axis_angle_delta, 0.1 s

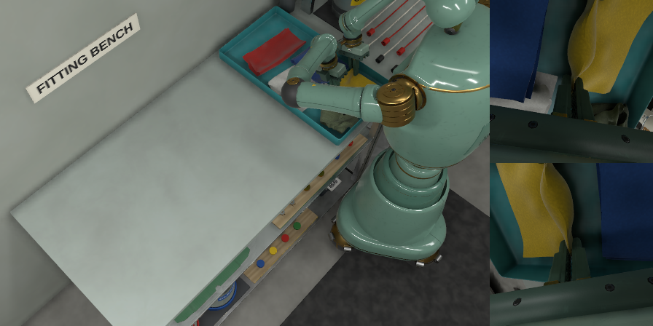R 408 -75 788, -36 12 -92, 93 -2 -37, 4. L 409 35 788, -37 -11 -92, -93 1 37, 4. Base. Camera -154 1151 2330, 33 -36 -87, -73 -68 1

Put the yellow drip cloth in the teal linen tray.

right position: 0.0 -0.5 -0.2; rotation: 0.45 -0.89 -0.08 0.9; gripper: 0.6
left position: 0.2 -0.5 -0.2; rotation: -0.51 -0.82 0.26 1.0; gripper: 0.5
base: 0.0 0.0 0.0
